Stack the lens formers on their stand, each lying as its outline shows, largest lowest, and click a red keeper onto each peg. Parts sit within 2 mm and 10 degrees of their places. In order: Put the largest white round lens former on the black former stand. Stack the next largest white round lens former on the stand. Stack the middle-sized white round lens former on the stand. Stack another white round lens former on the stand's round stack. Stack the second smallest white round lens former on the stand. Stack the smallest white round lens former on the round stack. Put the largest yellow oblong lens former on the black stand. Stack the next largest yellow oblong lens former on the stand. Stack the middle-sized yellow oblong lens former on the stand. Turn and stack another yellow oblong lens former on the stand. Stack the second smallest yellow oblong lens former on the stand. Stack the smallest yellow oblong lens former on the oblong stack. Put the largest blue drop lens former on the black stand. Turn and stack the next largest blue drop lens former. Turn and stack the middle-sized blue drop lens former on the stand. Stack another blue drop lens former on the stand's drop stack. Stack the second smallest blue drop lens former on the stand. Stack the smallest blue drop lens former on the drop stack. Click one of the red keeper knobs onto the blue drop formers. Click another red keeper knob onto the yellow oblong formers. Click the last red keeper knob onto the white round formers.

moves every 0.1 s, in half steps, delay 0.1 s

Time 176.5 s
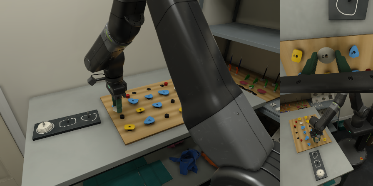C531 R474615403500600500455500590041e505491344

R502498498
hold
R498498498
R482494493
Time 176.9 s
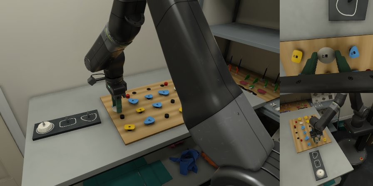C531 R474615403500600500455500590041e505491344

R461492490
R433492484500502500500
R413492481
R403496479500504500500
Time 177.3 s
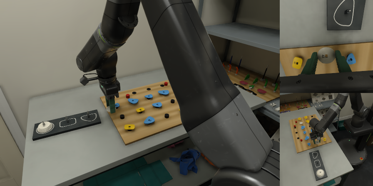C531 R463614400500600500456500590041e498493342

R399498476
R399498476500504502500
R399498476500504502500
R399498476500504500500
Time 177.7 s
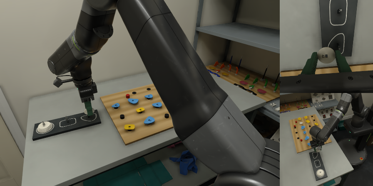C531 R440613396500600500459500591041e487500339

R399500478500504500500
R399500478500504502500
R401500476500504502500
R407502477
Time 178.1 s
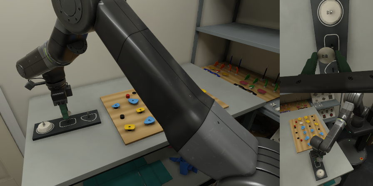C531 R417614391500600500462500592041e475510336

R417506481
R441512487
R464516492
R486510495
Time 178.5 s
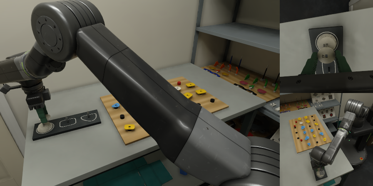C531 R401616388500600500462500593041e467520335

R496502498
hold
hold
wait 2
R504496498
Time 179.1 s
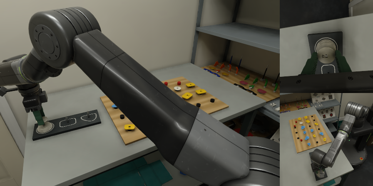C531 R399617387500600500462500593041e467521335

hold
R504496500
hold
hold
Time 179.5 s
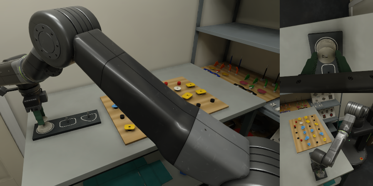C531 R400617387500600500462500593041e467521335

hold
R502506498500502500500
R502514498
R502518498
R502516500
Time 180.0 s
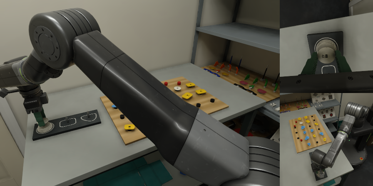C531 R400620387500600500463500593041e466522335

R502514500
R502512500
R502510498
R502506498502500500514
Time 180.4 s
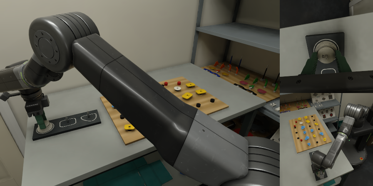C531 R399623387500600500463500593041e465524336

R502500498502500500513
hold
R502500500
hold
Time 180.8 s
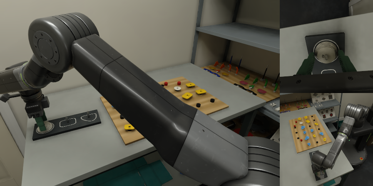C531 R399623387500600501463500593054e465524336

hold
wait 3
R506476500
R514456505
R539450518500502500500
